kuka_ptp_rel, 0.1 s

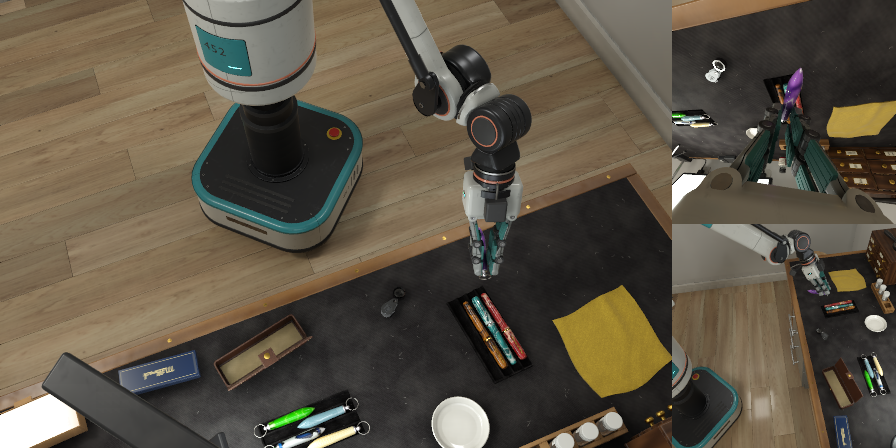R joints -64 54 134 -17 69 44, 450 697 135, 41 20 -89, -40 92 2, 13. Torso joints 138. Camera 989 689 1167, -43 -22 -88, -40 92 -3

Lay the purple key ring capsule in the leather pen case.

PTP_REL {A1 1.45, A2 -0.63, A3 0.47, A4 -0.46, A5 0.31, A6 1.71}
GRIP(7.7)
